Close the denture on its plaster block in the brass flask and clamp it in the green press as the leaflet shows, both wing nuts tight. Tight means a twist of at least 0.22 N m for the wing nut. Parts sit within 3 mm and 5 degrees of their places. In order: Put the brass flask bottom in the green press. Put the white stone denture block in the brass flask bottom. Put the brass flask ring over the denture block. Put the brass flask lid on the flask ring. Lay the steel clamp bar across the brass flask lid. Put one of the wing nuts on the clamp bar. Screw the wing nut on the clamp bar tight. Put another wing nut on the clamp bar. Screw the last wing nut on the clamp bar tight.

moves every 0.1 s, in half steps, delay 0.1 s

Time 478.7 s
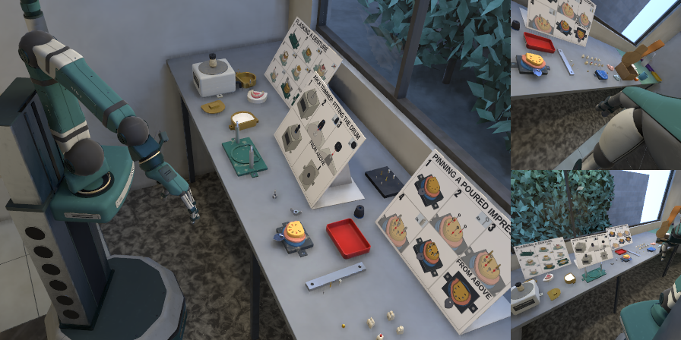C541 R451730472501600501579500438096t515488623i521606624m504606625e359650538

hold
B500500503
B500500511
B500500523
B500500535
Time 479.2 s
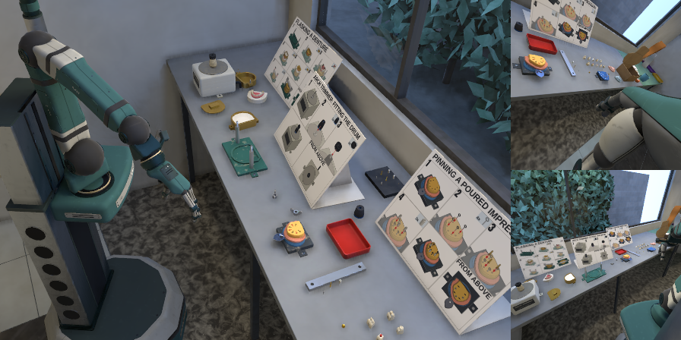C541 R453730474501600501580500440096t515488623i521606624m504606625e359650538

R501500502 B500500545
B500500554
B500500562
B500500569
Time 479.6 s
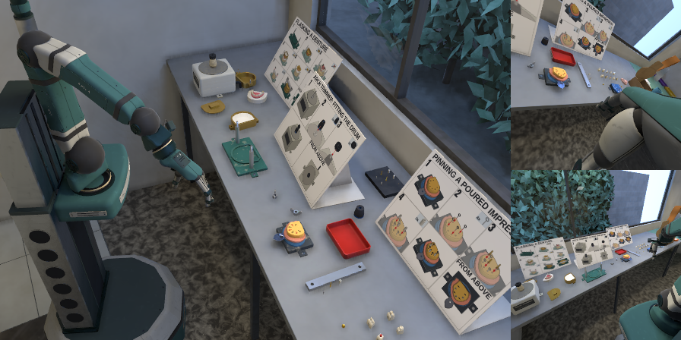C541 R459730489501600501588500452096t515488623i521606624m504606625e358650538

B500500574
B500500576
B500500578
R501500502 B500500577
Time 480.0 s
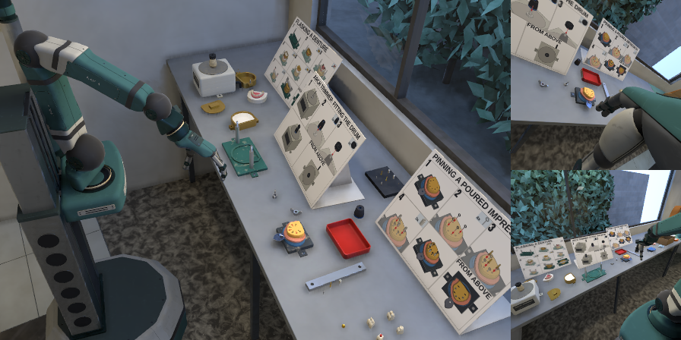C541 R466730513500600501596500473096t515488623i521606624m504606625e356650538

B500500576
B500500572
R500500500 B500500566
B500500559
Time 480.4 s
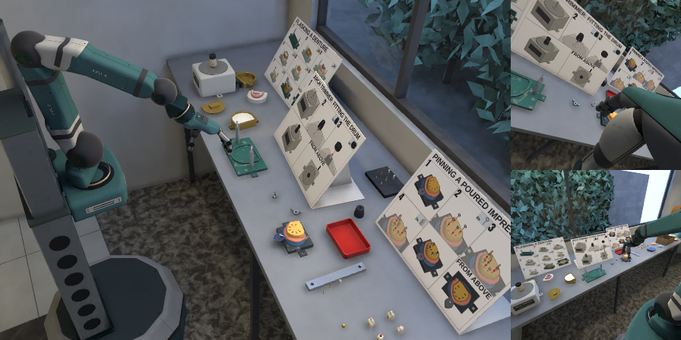C541 R466730538500600501600500496096t515488623i521606624m504606625e354650537

B500500551
R500500500 B500500542
B500500531
B500500520
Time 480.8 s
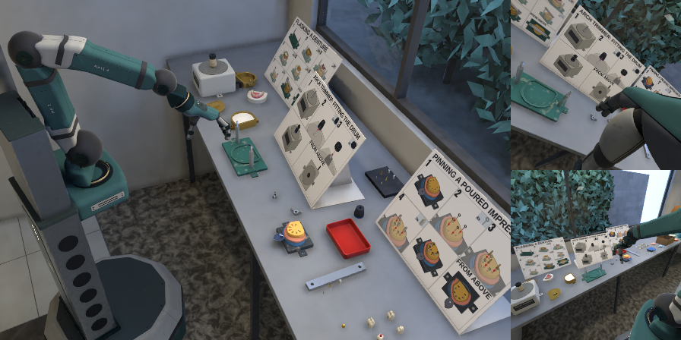C541 R464730553500600501599500510096t515488623i521606624m504606625e353650536

R502500499 B500500509
R501500497 B502500505
B504500509
B508500518
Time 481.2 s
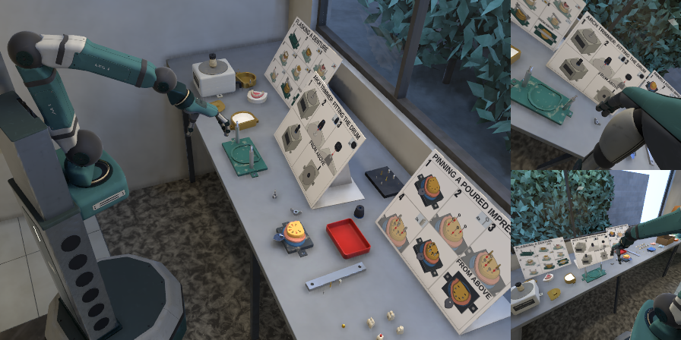C541 R464730557500600501599500513096t515488623i521606624m504606625e353650536

B512500527
R501500502 B515500536
B518501543
B521501550
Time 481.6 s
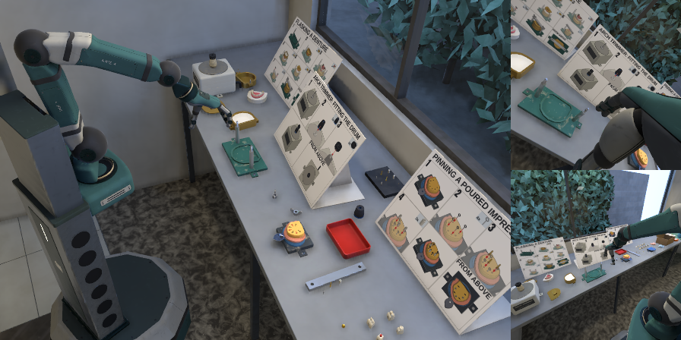C541 R465730570500600501597500522096t515488623i521606624m504606625e356650539

R501500502 B524501556
B526502562
B528502567
R498500501 B530502570
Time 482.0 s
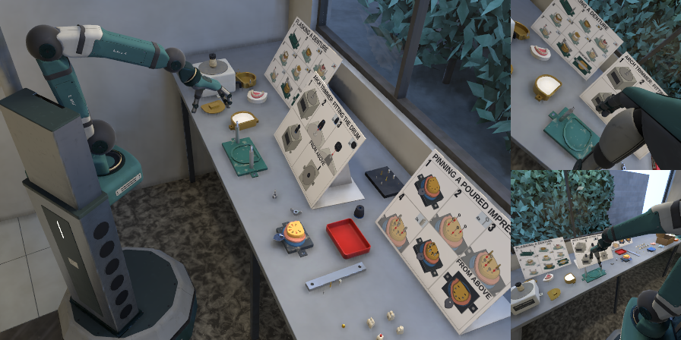C541 R463730596500600501592500540096t515488623i521606624m504606625e361650546

B532502574
B533502578
B534503580
B535503582
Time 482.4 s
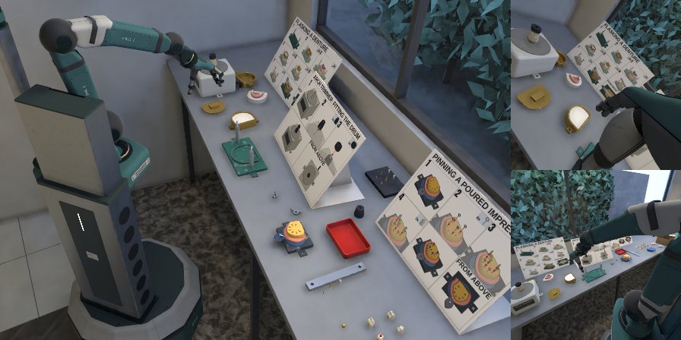C541 R454730629499600501580500559096t515488623i521606624m504606625e366650556

B535503580
B534503580
B534503579
B533503577
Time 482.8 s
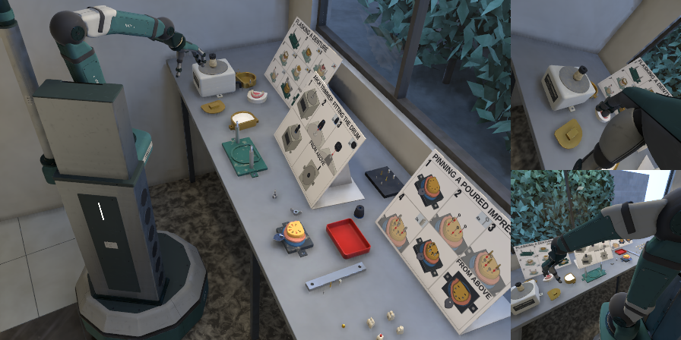C541 R436730661499600501563500578096t515488623i521606624m504606625e369650569

B532503574
B530502570
B528502565
B526502561
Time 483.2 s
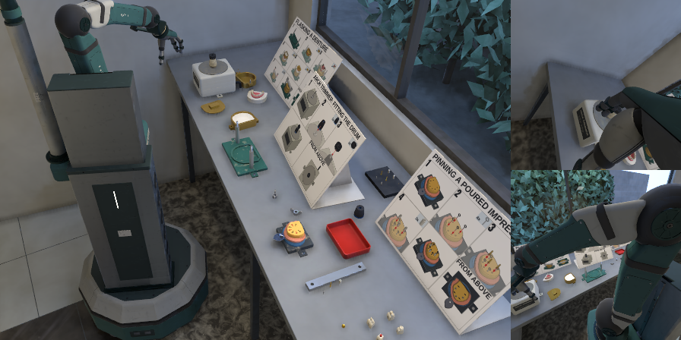C541 R414730686499600500544500590096t515488623i521606624m504606625e369650581

B523502555
B521502549
B518501542
B515501534
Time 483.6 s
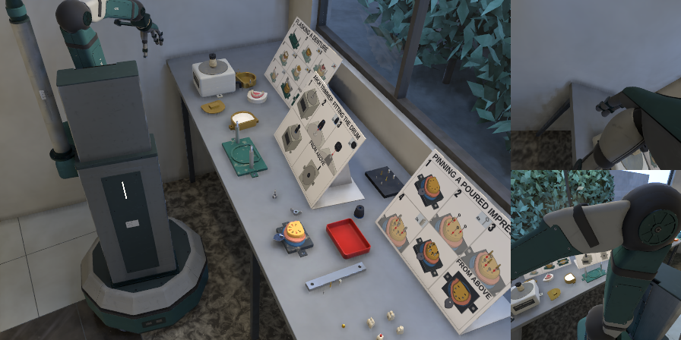C541 R394730700499600500529500596096t515488623i521606624m504606625e367650590

B511501527
B508501520
R502500499 B504501512
hold
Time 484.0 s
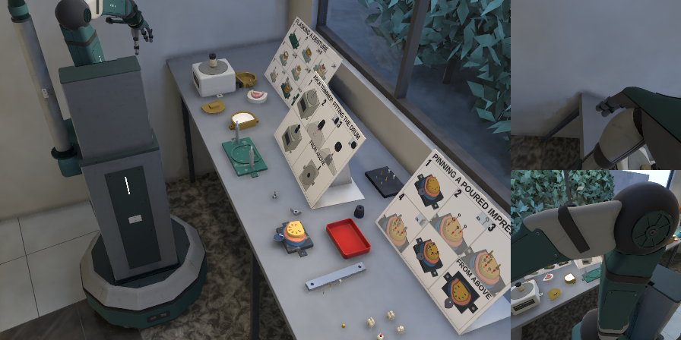C541 R384730705499600500522500598096t515488623i521606624m504606625e365650594

hold
hold
hold
hold
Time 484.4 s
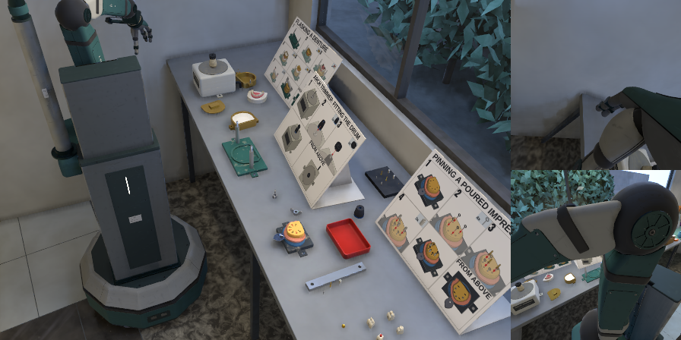C541 R384730705499600500522500598096t515488623i521606624m504606625e365650594

R523500504500506500500t500503501i500497501m500497500 B500500500
R547500510501514502500t500508502i500495501
R566500516501520502500t500502501i500498501m500497500
R580500515501524502500t500512503i500492502m500494501
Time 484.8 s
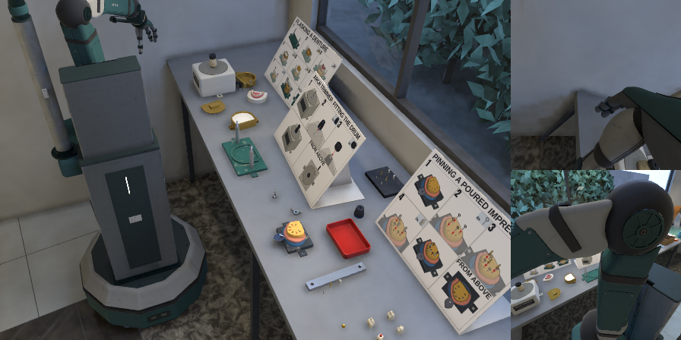C541 R391730707498600501528500596095t515493624i521601625m504604625e365649597

R591500515501524502500t500498499i500501500m500499500
R594498516501524502500t500497499
R594500516501524502500
R591500515501522502500
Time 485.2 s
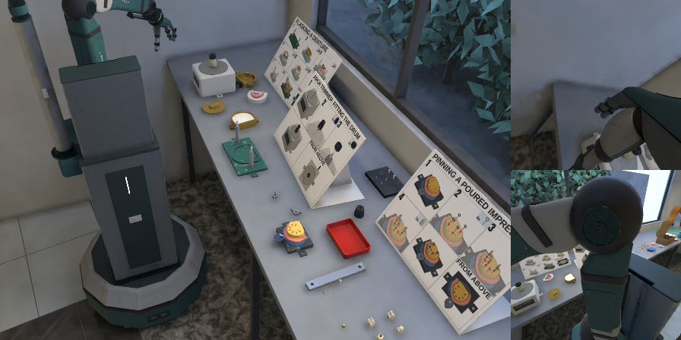C541 R409730711496600501545501589095t515492624i521602626m504602625e367648606

R591500515503522501500
R589498516503520501500
R590498513503520501500
R590500513503520501500
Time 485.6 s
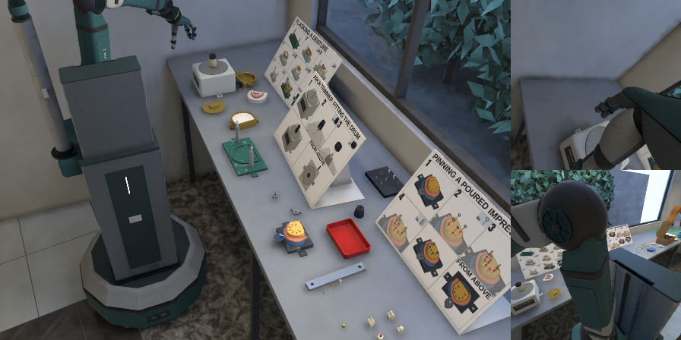C541 R427730715494600503559501581096t515491624i521602625m504602625e372648616

R590502511503520501500
R591502508503520501500
R591504508503518501500
R591504508503518501500
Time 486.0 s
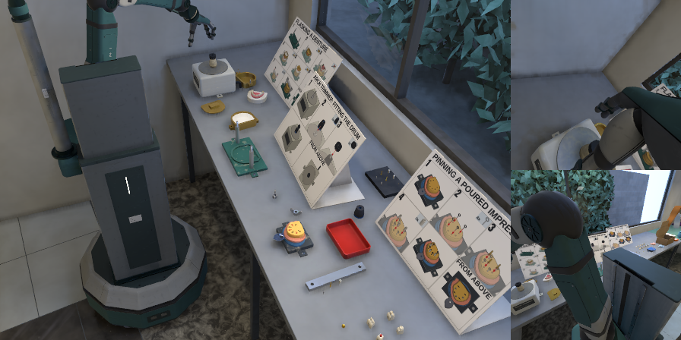C541 R446730718493600505570501571096t515491624i521602625m504602625e380650625

R591506508503518503500
R591510508503518503500
R589512509503516501500
R587512510504516500500
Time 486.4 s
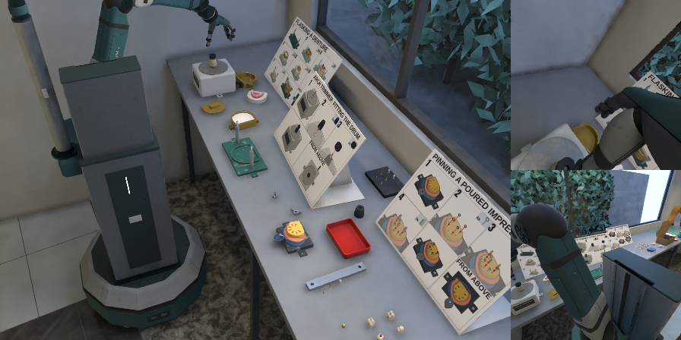C541 R465732721491599508579502561096t515491624i521602625m504602625e390654634

R586514512504514500500
R582522514502510499500
R571540514500508500500
R558558512
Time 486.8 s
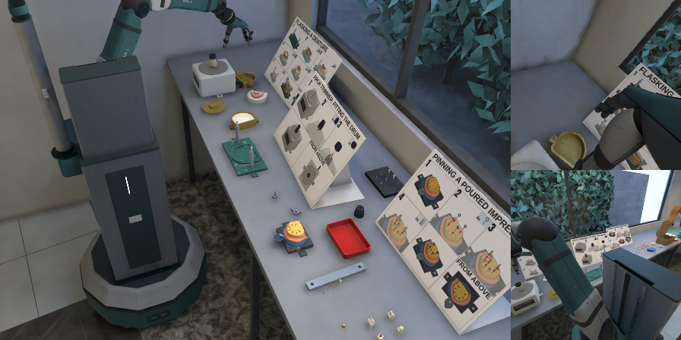C541 R483736725491599510584502554096t515491624i521602625m504602625e401661641

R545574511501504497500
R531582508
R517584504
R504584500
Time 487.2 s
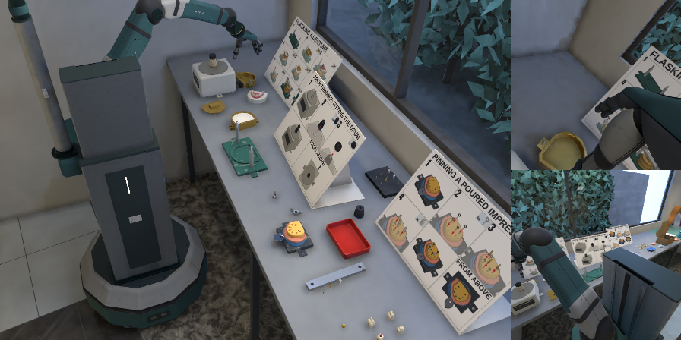C541 R491753727491599511586502552096t515491624i521602625m504602625e411669648

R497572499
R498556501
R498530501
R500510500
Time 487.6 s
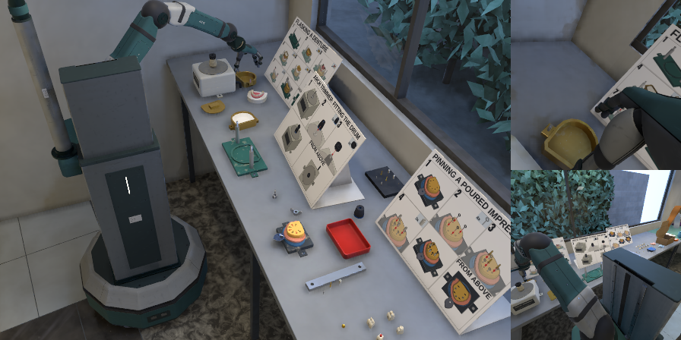C541 R491767727491599511586502552096t515491624i521602625m504602625e414674651

hold
hold
R501500508
R501500515503500501500
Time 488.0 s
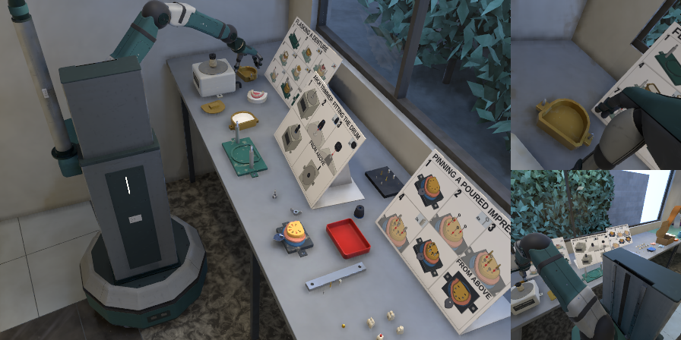C541 R492767727492599511586502552096t515491624i521602625m504602625e415675652

R500502522
R501502525504500500500
R502500529
R501502530504500500500
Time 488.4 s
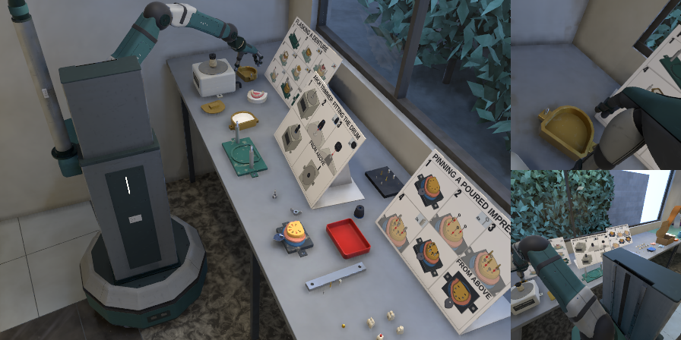C541 R492768732491599513586501551096t515491624i521602625m504602625e415677654

R501504530
R502506527
R501514521502500499500
R502522516502500499500
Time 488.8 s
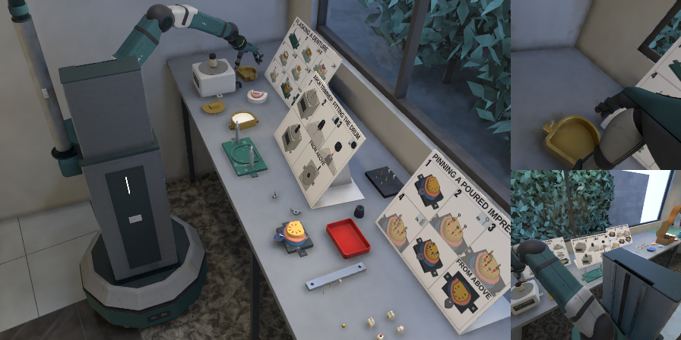C541 R492769739491598515586500552096t515491624i521602625m504602625e416680657

R500528511
R500528506
R501528502
R502528499
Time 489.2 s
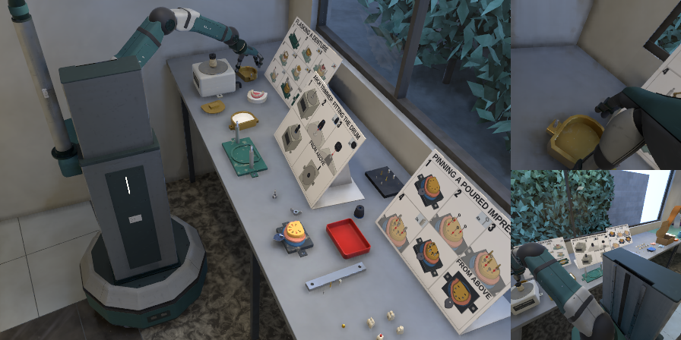C541 R492775741491598515586500552096t515491624i521602625m504602625e418684659

R502524499
R500518500
hold
R500502500
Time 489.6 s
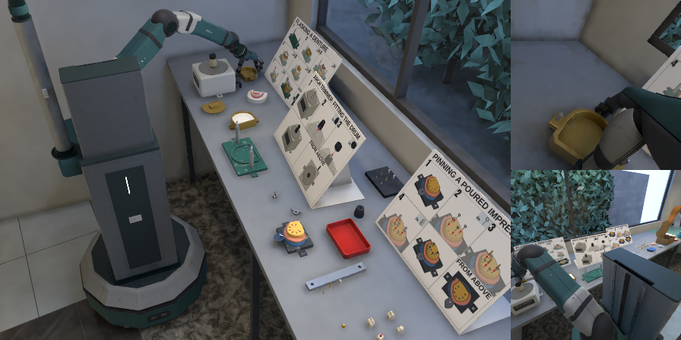C541 R493780740491598515586500552096t515491624i521602625m504602625e419686660

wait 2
Rt500507501i500497500m500495500
hold
Rt500506500i500496500m500495500
Rt500504500i500496500m500495500
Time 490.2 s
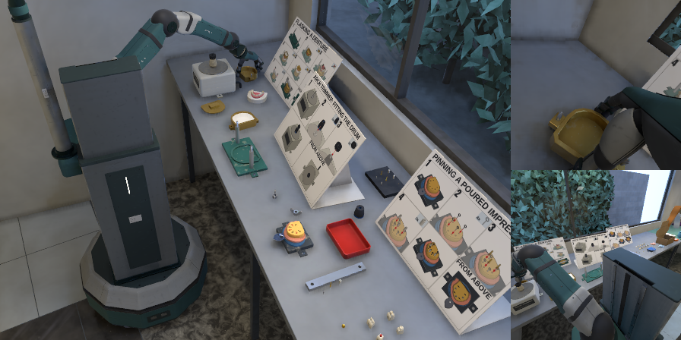C541 R493780740491598515586500552088t515496625i521599626m504599625e419686660

Rt500503500i500496500m500495500
Rt500504500i500496500m500495500
Rt500504500i500496500m500499500
Rt500499500i500501500
Rt500513501i500492501m500495500
Rt501528499i499483501m500490500
Rt502539496i499475500m500486499
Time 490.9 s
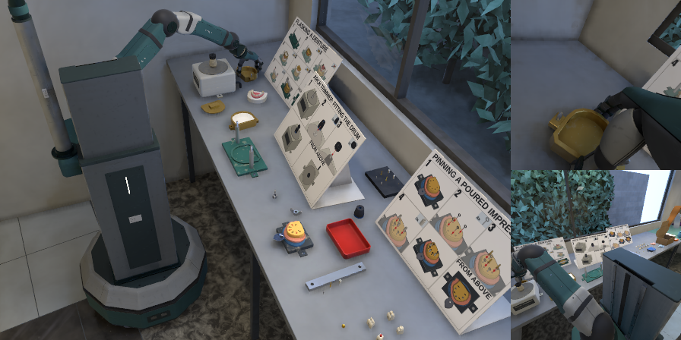C541 R493780740491598515586500552076t515502625i521594626m504594625e419686660

Rm500486499
Rt502537495i499475499m500485499
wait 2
R499492498
R499482498
R500464500
R499448498
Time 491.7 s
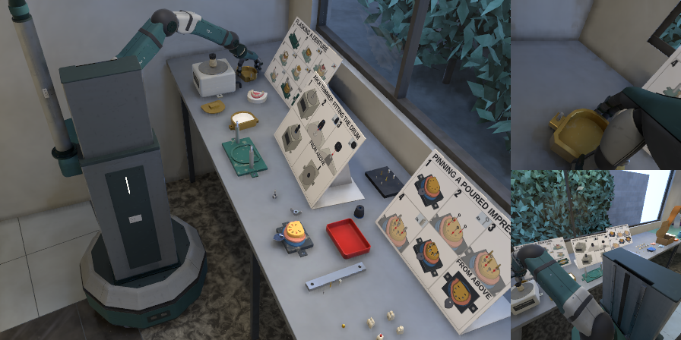C541 R492779740491598515586500552074t515503625i521592626m503593626e419686660

R499440496
R500442496
R500446494
R496448491
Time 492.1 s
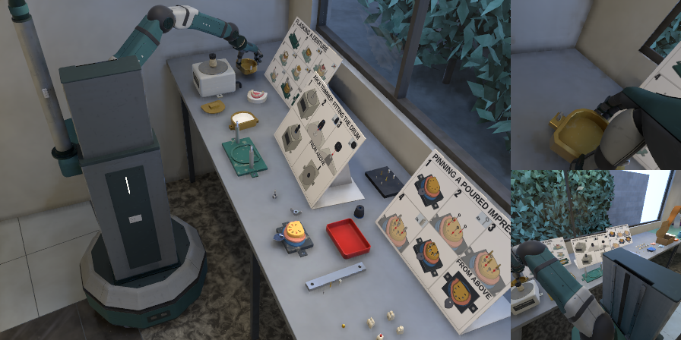C541 R492768740491598515586500552074t515503625i521592626m503592626e417681658

R495448487
R494450485
R496460489500502500500
R497472493
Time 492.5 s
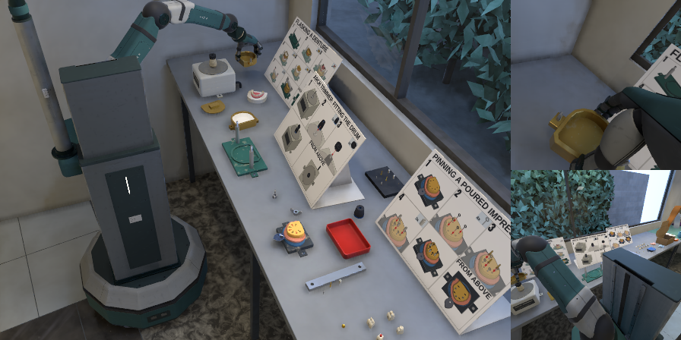C541 R492758737491598515586500551074t515503625i521592626m503592626e414676654

R498486494
hold
hold
hold
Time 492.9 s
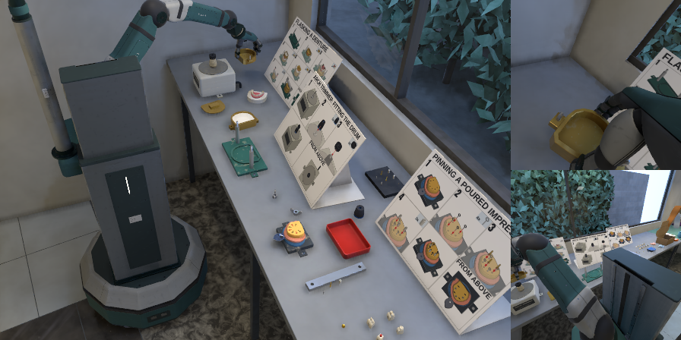C541 R491755736491598516586500551074t515503625i521592626m503592626e413674653

R499484485496496500500
R497474469489492500500
R495460446484488497500
R492454434480482497500
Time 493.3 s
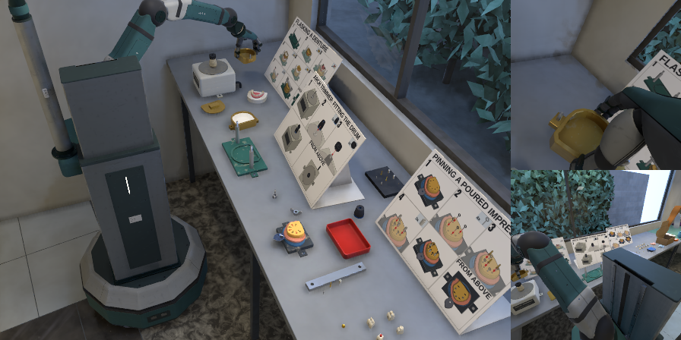C541 R491752732491599510584502554074t515503625i521592626m503592626e412672651

R492454433478480498500
R493462436476478498500
R491474448477476500500
R491482459479476501500
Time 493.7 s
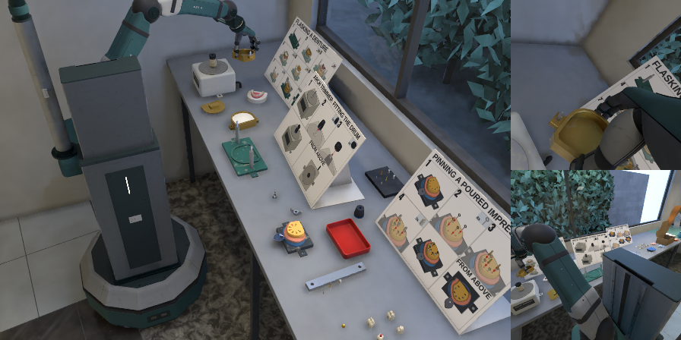C541 R490743717493600492575510566074t515503625i521592626m503592626e409666645

R490488467479474501500
R489490470479474501500
R489490472482474503500
R489490472482474503500
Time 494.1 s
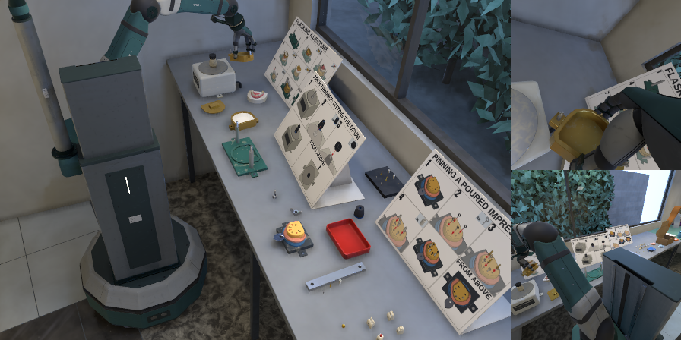C541 R487742709496597476561521577074t516503625i521593626m503593626e408665643

R488492475482474503500
R489492476484472502500t500537495m502486498
R489492476484472504500
R486492475484474504500
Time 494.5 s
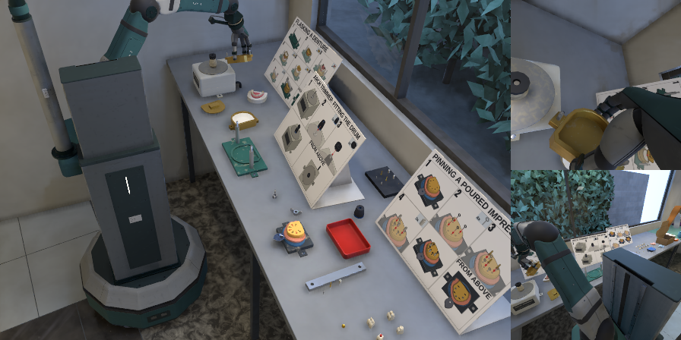C541 R485741704501593464544532584074t516503625i521593626m504593626e408665642

R487494477485474506500
R488494479485472506500
R490496478485472506500
R488494479485472506500
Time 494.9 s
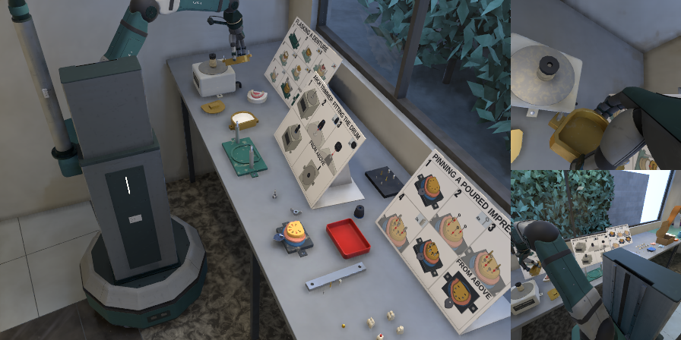C541 R483740699506589454524543587074t515504625i521593626m505593625e408665642

R488494479488472507500
R487494482488472507500
R489494483488470507500
R489494483488470509500
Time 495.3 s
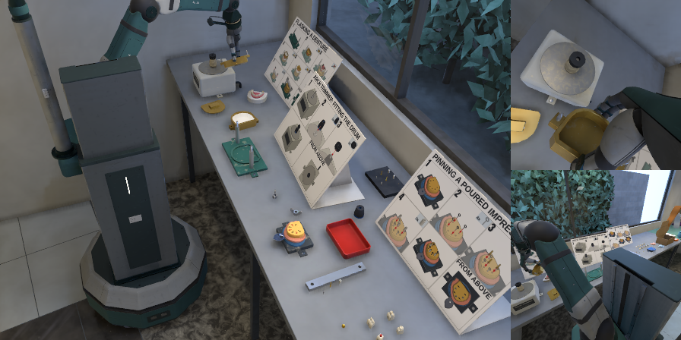C541 R480739694513584448503552585074t515504625i521593626m505593625e408665642

R489496483490472508500
R489496483490472508500
R487496482491472510500t503537495
R487496482491472510500
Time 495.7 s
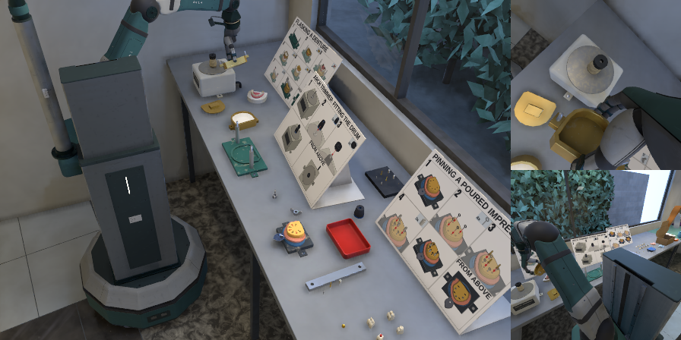C541 R478739690520581445481558579074t514504625i521593626m505593625e408665642

R487496483491470510500
R487496483493470509500
R487498483493472511500
R487496483493472511500
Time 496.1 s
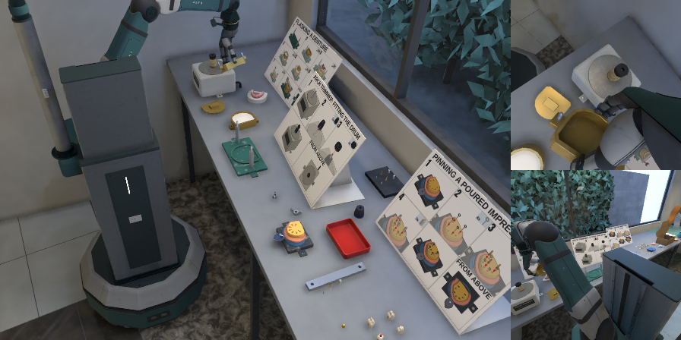C541 R476739686527580446460561569074t515504625i521593626m505593625e408665642

R487498483493472511500
R487498483494472513500
R489498483494472513500
R489498483496472512500
